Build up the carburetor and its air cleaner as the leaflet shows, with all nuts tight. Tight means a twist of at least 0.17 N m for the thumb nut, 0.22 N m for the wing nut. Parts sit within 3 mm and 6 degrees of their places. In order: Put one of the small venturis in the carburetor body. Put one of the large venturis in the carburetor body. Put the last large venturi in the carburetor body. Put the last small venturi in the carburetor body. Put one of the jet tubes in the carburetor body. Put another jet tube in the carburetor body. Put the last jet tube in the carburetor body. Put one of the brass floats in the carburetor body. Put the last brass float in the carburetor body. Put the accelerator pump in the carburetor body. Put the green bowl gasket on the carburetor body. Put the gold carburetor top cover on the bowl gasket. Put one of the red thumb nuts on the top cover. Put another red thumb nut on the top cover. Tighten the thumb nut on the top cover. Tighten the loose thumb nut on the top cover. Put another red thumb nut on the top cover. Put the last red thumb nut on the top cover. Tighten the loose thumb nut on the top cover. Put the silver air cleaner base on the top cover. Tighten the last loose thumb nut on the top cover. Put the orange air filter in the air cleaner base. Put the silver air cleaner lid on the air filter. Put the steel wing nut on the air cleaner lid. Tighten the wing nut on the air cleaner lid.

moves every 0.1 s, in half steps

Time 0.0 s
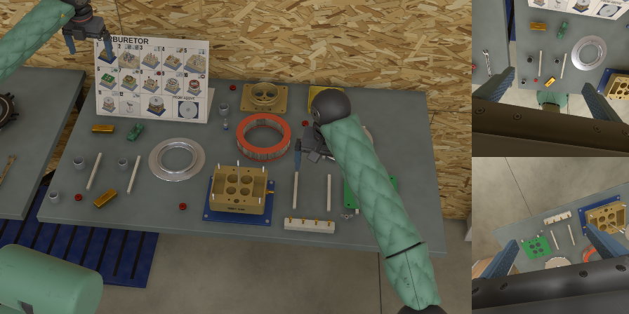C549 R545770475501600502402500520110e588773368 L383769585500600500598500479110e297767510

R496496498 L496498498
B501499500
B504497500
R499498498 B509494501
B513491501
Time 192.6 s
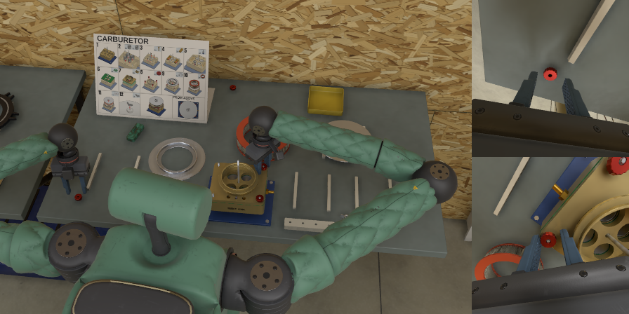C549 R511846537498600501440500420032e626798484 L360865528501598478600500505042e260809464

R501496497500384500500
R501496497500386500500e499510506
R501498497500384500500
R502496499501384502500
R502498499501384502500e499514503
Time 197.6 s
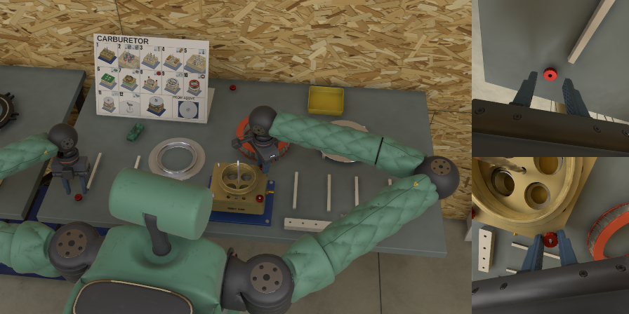C549 R512846541503600501462500593023e625793484 L360865528501598478600500505042e260809464

R497496492499608503514
R497496492501570502509
R497496492498528501500
hold
R502498499500494500500
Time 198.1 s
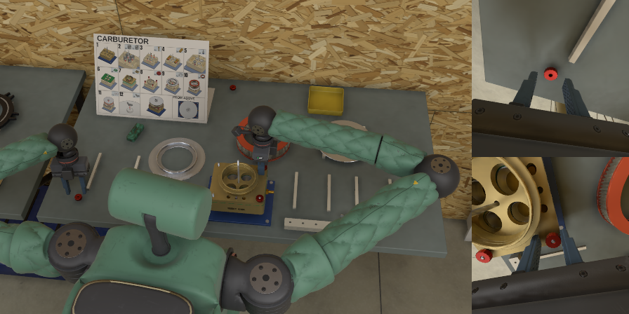C549 R513845540502600499513501599033e625791483 L360865528501598478600500505042e260809464

R503498498501456502500
R503498498501414502500e497506502
R503498498500392500500
R502496499500388500500
R502496499500386500500e496512508
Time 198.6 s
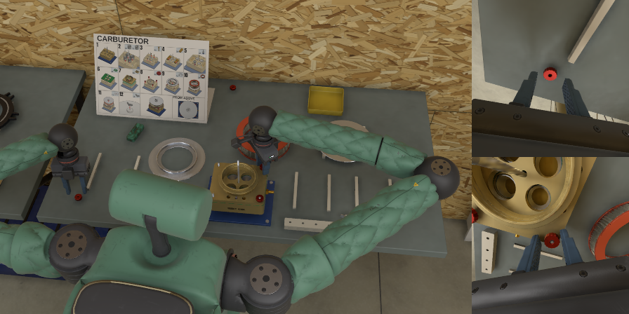C549 R511845540502600501446500584032e626793483 L360865528501597478600500505042e260810464

R501500497500386500500
R501498497500388500500
R501498497500388500500e498516508
R503498498500388500500
R502498496500388500500e496506505
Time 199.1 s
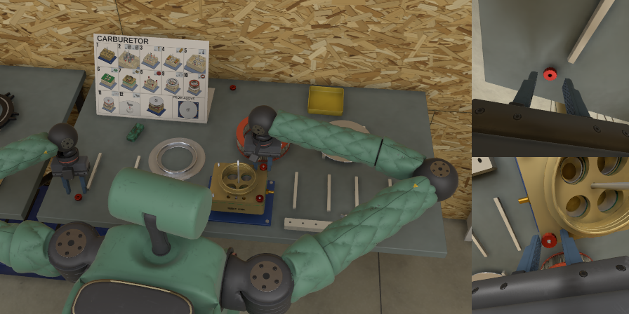C549 R510845539501600502400500508032e626796484 L360865529501598478600500505042e260808464

R501500497500388500500
R500496500500388500500
R502496499500390500500e499512506
R503500498500390500500
R503498498500388500500
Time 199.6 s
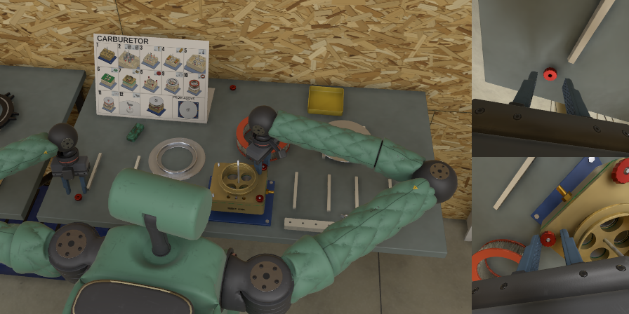C549 R511845537498600501448500415032e626798484 L360865529501598478600500505042e260809464

R502500499500388500500e499514506
R502498499500388500500
R499498498500390500500e497508507
R499500496500390500500
R501498497501390502500e497506502
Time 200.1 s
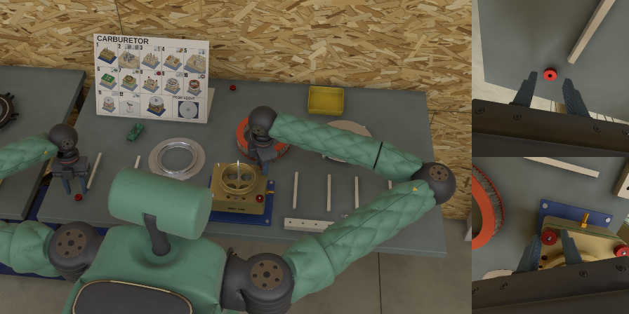C549 R512846536498600499535500406032e626801485 L360866528501597478600500505042e260809464

R502498499500388500500 Le501502509
R502496499500388500500
R500494500500388500500
R501500497500396500500
R502496499500432500500
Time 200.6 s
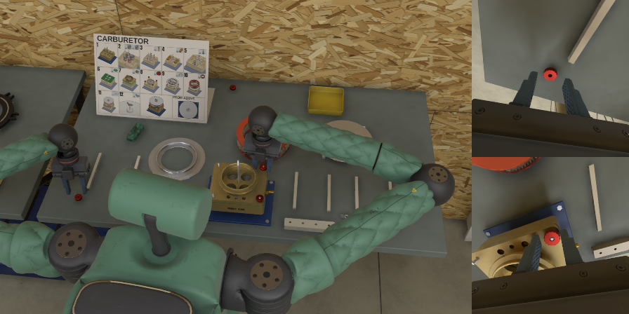C549 R514846537500600498599500488032e625803485 L360865528501598478600500505042e260809464

hold
R502498496
hold
hold
hold
R502498499501500502468
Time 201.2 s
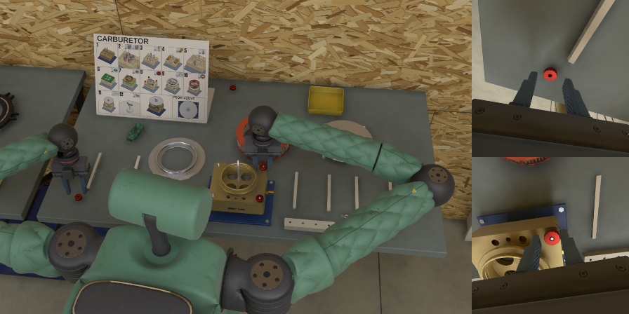C549 R514846538500600498600500499032e625803485 L360865528501598478600500505042e260809464

hold
hold
hold
hold
hold
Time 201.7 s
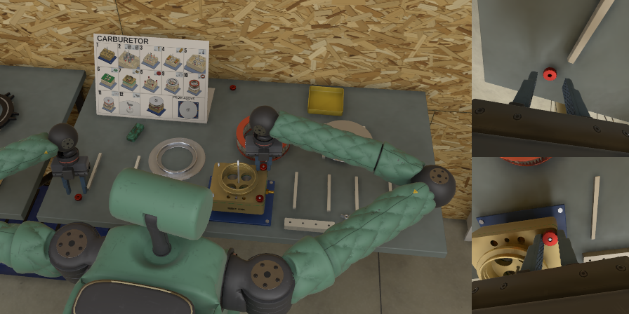C549 R515846538500600498600500499023e626803484 L360865528501598478600500505042e260809464

R496498498500524500500
R496498498500566500500
R496498498500598500500e494490506
R496498498500612500500 Le502498511
R498498497500612500500
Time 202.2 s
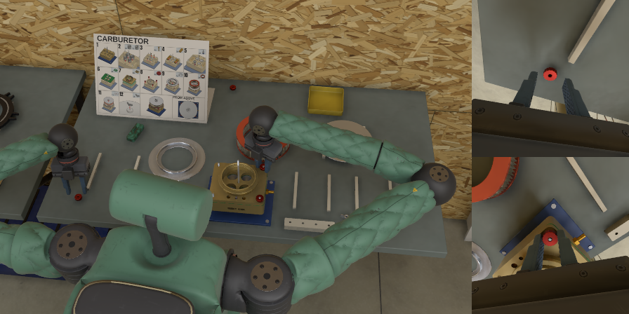C549 R514846537499600498582500443023e626801484 L360866528501597478600500505042e260810464

R498498497501612502500
R498498497501612502500
R499498496501612502500
R498498494501614502500e498492501
R498498494501614502500
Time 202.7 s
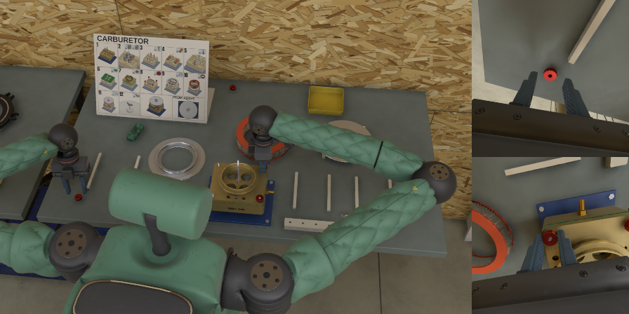C549 R512846537498600500496500400023e626800484 L360865529501597478600500505042e260809464

R500498493500614500500
R500498493500610500500
R502498492500614500500e497490502
R502498492500612500500
R502498492498614501500
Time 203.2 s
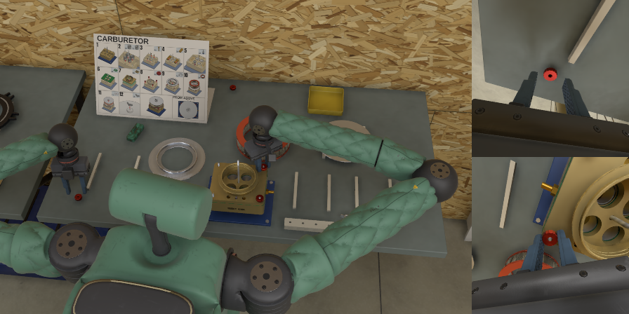C549 R511846538499600503414501450023e626797484 L360866528501597478600500505042e260810464

R502498492498614501500e497490502
R501498490498614501500
R499498491498612501500
R498498489498610501500
R496496491498614501500e497494507
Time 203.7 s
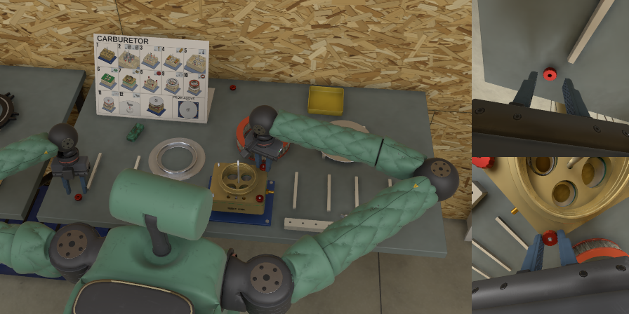C549 R512846541502600502417501555023e626795483 L360865529501597478600500505042e260810464

R496496491498612501500e496486505
R496496491498614501500
R494496492499614503500
R494496492499614503500e497492502
R494496492499588503515
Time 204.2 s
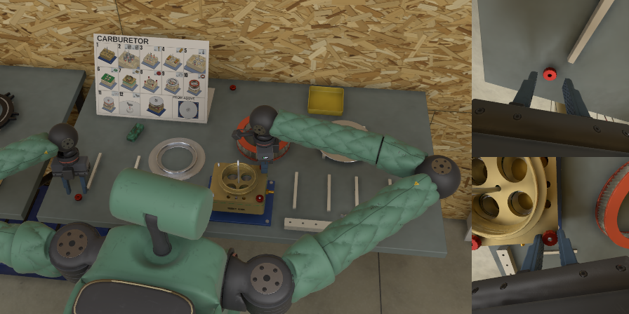C549 R514846541503600500501500600023e626792483 L360865528501598478600500505042e260810464

R494496494499544503509
hold
hold
R503498498
hold
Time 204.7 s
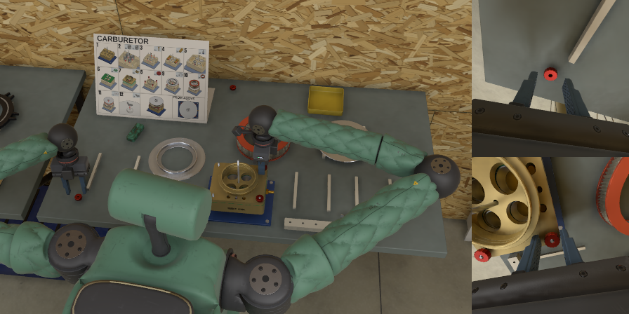C549 R513845540502600499512501599032e625791483 L360865528501598478600500505042e260810464

R503498498500478500500
R501498497500438500500
R501498497500408500500
R501498497500398500500e497508507
R501498497500394500500
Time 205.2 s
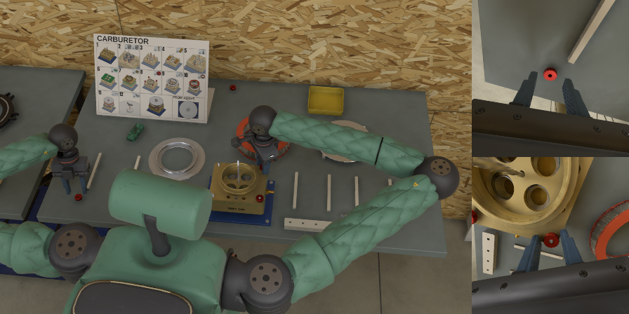C549 R512846540502600500456501590032e625793483 L360865528501597478600500505042e260810464

R501498497500396500500
R503498498500396500500e499512506
R503496498501396502500
R502496499501394502500
R501500497500396500500e497512507
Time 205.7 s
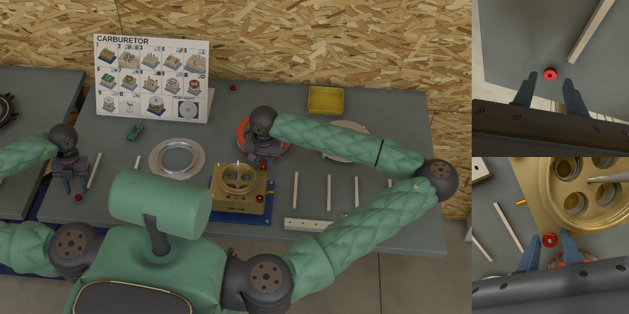C549 R510845539500600502400500508032e626796483 L360865528501598478600500505042e260809464

R501498497500396500500
R501496497500396500500
R502498496500418500500
R502498496500458500500
R501498497500488500500
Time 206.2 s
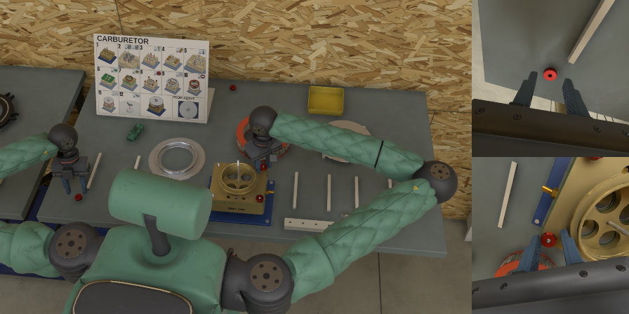C549 R510845537499600502416500446032e626798484 L360865528501598478600500505042e260809464

Re494492506
R502498499
hold
hold
R501498497500500500468
hold
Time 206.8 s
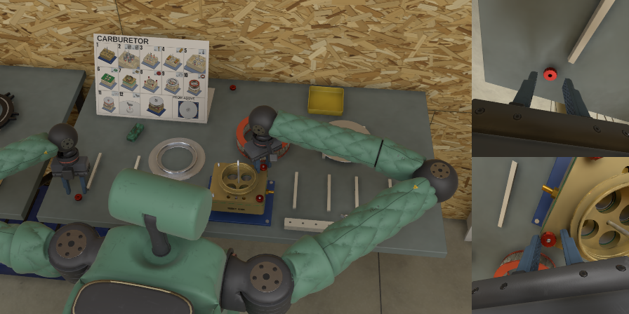C549 R510845537499600502416500445032e626797484 L360865528501598478600500505042e260809464

hold
hold
hold
hold
R497498492500522500500
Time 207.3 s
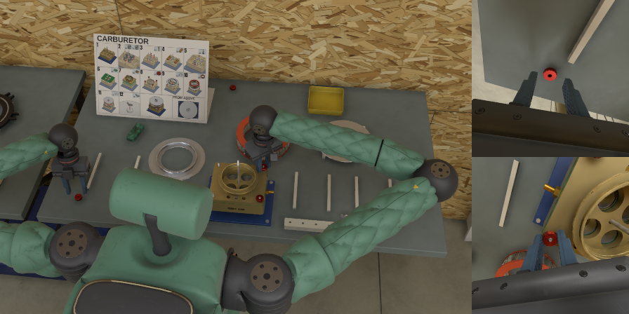C549 R511845538500600502416501446023e626797484 L360865529501597478600500505042e260810464

R497498492500564500500
R497498492500594500500
R496498493501602502500e499498503
R496498493501604502500e499494503
R496498493498606501500e496490505
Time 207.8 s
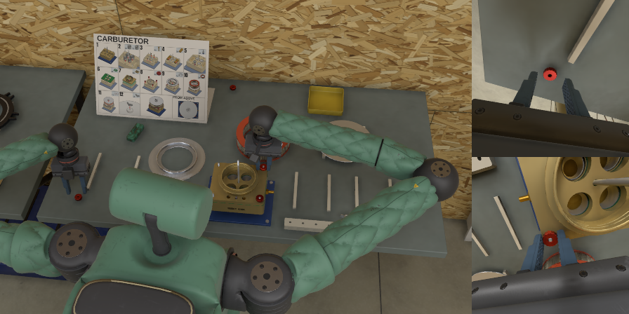C549 R511845539501600503400501509024e626795484 L360865528501598478600500505042e260809464

R496496493498604501500e496492505
R496496493499606503500e497494502
R496496493499608503500e498492501
R498498494499606503500
R498498494499604503500
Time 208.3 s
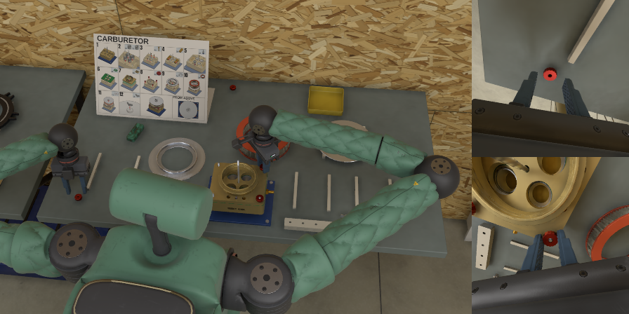C549 R512846541503600501457501590023e625792483 L360865528501597478600500505042e260810464

R497498495499606503500
R497498495501582502515
R497498495501546502509e496498505
hold
hold
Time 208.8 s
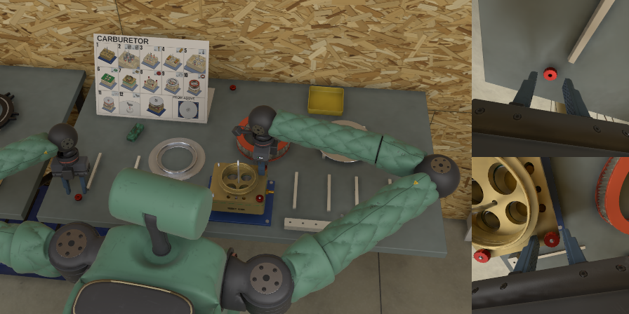C549 R513846540503600499513500599039e625791483 L360865528501598478600500505042e260809464

R503498498498478501500
R503498498498438501500
R502498499500406500500e497508507
R501498497500394500500
R501496497500396500500
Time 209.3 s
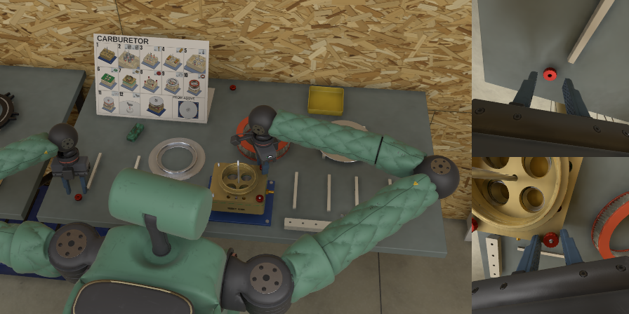C549 R512845540503600500457501590032e625793484 L360865528501597478600500505042e260809464

R501498497501396502500e498510504
R501498497501394502500
R502498496500396500500
R503498498500398500500
R502498499500394500500e497510507
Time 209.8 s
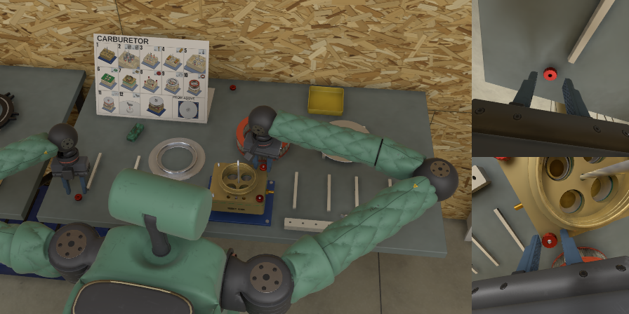C549 R510845539501600502402500518032e626796484 L360865528501598478600500505042e260809464

R501498497500396500500
R501498497500394500500
R501500497500418500500
R502498499500460500500
R501498497500488500500
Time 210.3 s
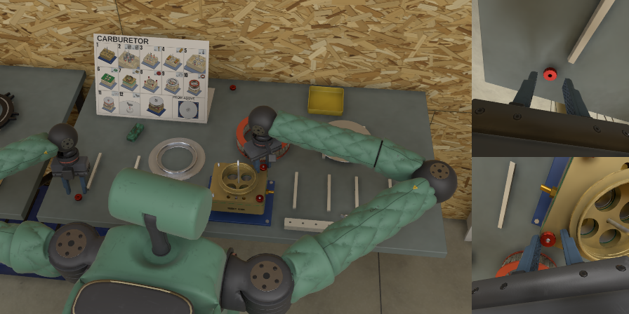C549 R510846537499600502415500448033e626798484 L360865528501598478600500505042e260809464

hold
hold
R502498496500500500468
hold
hold
R496496493
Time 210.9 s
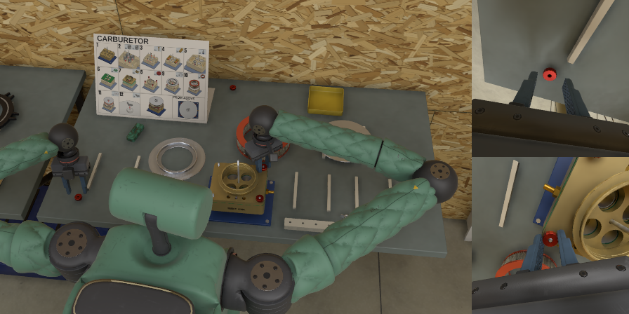C549 R511846538500600502416501446024e626798484 L360865529501597478600500505042e260809464

hold
hold
R496496493500522500500e496492505
R496498493500562500500e496490505
R496496493501594502500e497492502
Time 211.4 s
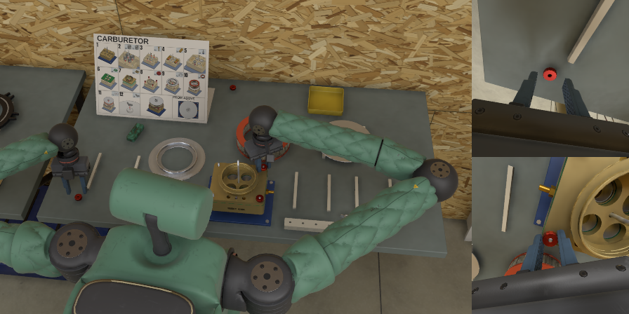C549 R511846538500600502407501463024e625796484 L360865528501597478600500505042e260810464

R496496493499604503500e497494502
R496496493499604503500
R497496495499606503500
R497496495499592503500
R498496497498566501500
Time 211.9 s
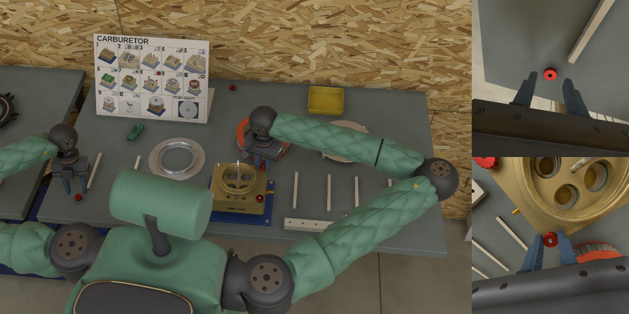C549 R511846540502600502413501549024e626795483 L360865528501598478600500505042e260810464

R502498499500494500500
hold
hold
hold
hold
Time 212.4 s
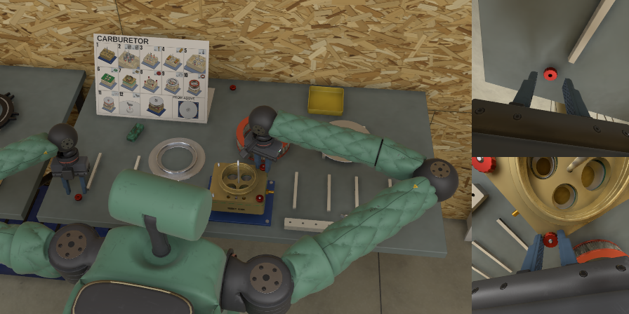C549 R511846540502600502412501547023e626796484 L360865528501598478600500505042e260810464

R502498499500512500500
R502498499500522500500
R502498499500530500500
R502498499502532499500e498494504
R502498499503532501500
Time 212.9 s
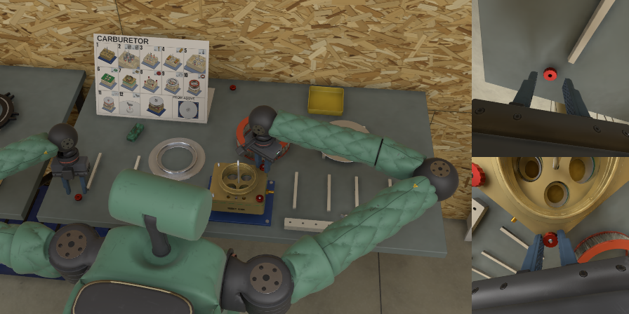C549 R511846540502600502423501563023e626795484 L360865528501597478600500505042e260810464

R502500499500528500500
R503500498500520500500
hold
hold
R503500498500502500515
R502500499500502500509
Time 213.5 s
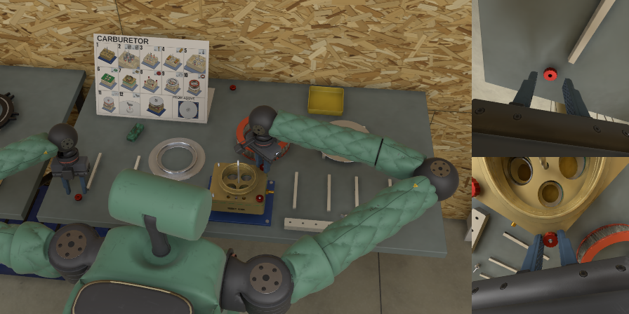C549 R511846540502600501430501571024e626795483 L360865528501597478600500505042e260810464

hold
hold
hold
R502496496
R502494496 L501494497
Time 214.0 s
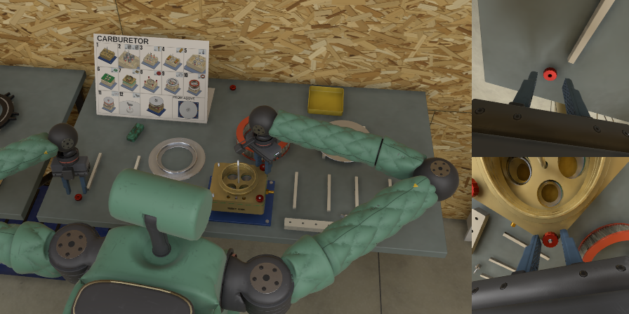C549 R512846540502600501430501572033e626795483 L360865528501597478600500505042e260810464

R502480499 L503484501
R500466500 L504476502
R500460500 L502484496
R500464500 L501500487
R499474513500498500500 L501514487
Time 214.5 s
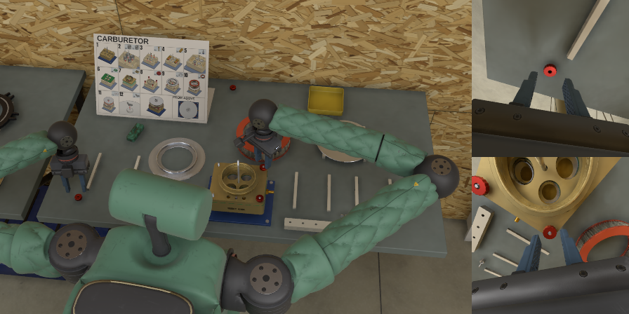C549 R511839541502600501430501572033e625792484 L360863528501598478600500505042e260810464

R495488532500496500500e482492524 L501518494
R488500564500490500500e470496542 L502514499
R482506592500484500500
R477508612501482502500 L501498497
R473508622503480501500
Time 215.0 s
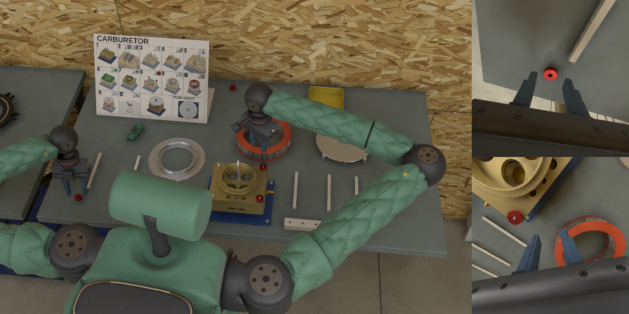C549 R508839556502600501424501565033e617792494 L360866528501597478600500505042e260810464

R476512622503480501500e438512573
R479516620502478499500e439508567
R479516620503478501500e432514570
R474518619503480501510e429514567
R469516619503480501500
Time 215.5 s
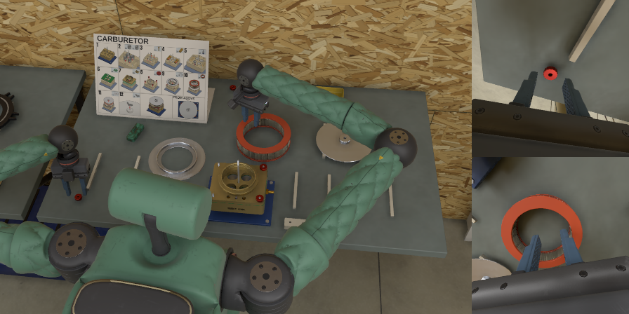C549 R501843591501600501413501549033e602794512 L360866527501598478600500505042e260810463

R467514623503478501500
R470512627503478501500
R472516627503478501500e400516570
R473518622503480501500e398514564
R472520620503480501500e390518562
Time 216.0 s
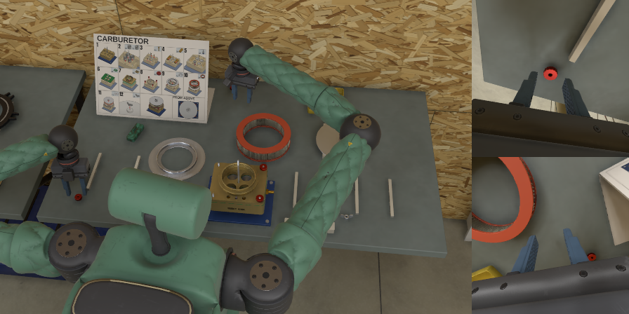C549 R494847621501600501406500533043e580797528 L360866527501597478600500505042e260810463

R470528617503480501500e380524562
R466534614503478501500
R469540608502480499500
R473544596502482499500
R481542576504486499500
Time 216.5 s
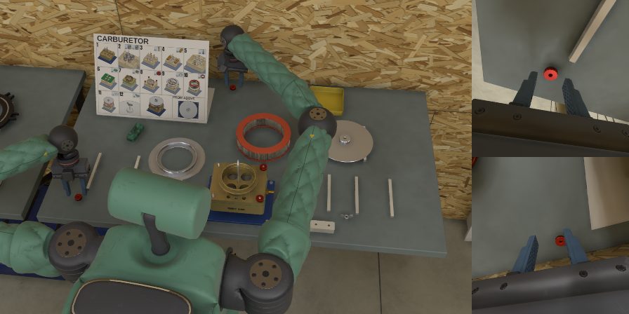C549 R485858652500600500401500514043e550803541 L360866527501597478600500505042e260810463

R489540556504488499500
R498530530504492499500
R501520512503496501500
R504510502
hold
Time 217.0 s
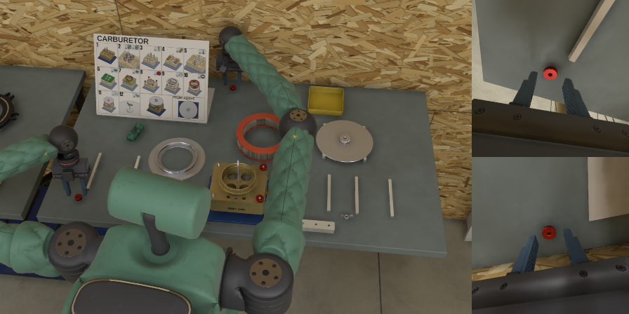C549 R484866661500600502400500508043e539808544 L360866527501598478600500505042e260810463

hold
hold
L502500499
L502504499
L501508497
